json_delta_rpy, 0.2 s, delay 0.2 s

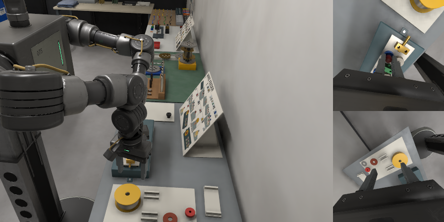R 485 -301 1113, 0 0 -100, -97 24 0, 66. L 441 -25 945, 0 0 -100, -94 -35 0, 17. Camera 613 -855 1705, -5 84 -54, 100 8 4

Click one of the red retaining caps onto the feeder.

{"left": {"position": {"x": -0.5, "y": 0.1, "z": -1.4}, "grip": 0.00}}
